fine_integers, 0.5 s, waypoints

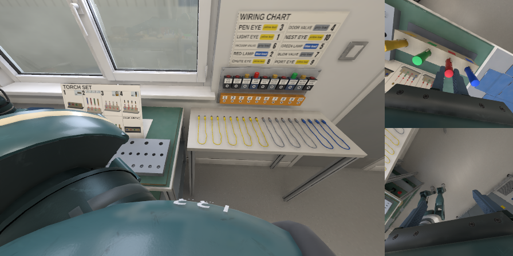R 380 -337 497, 0 0 -100, 0 -100 0, 110. L -27 803 175, 0 0 -100, -72 69 0, 20. Base. Head 38 44. Camera 94 50 574, 57 44 -70, 61 -79 0
38029,-33704,49746,-31413,16,5,11000,-2687,80290,17472,12297,-28903,-13,1990,0,0,0,6591,7690

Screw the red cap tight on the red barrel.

38041,-33637,49934,-31418,23,-7,11000,-2732,80381,17365,-1052,-31318,46,1501,5,-13,1,6567,7684
